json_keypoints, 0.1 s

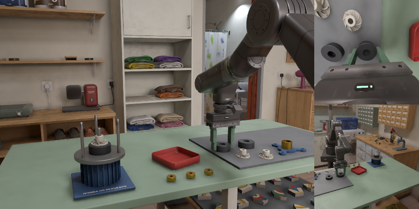R 741 132 24, 0 0 -100, -35 94 0, 57. Camera -165 350 318, 99 1 -16, 1 -100 -1
{"arm": {"points": [741.3, 131.8, 144.4, 754.9, 96.0, 24.2, 727.4, 168.4, 24.5]}}

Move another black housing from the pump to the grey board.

{"arm": {"points": [741.5, 131.8, 144.3, 756.9, 90.8, 24.2, 725.6, 173.5, 24.5]}}
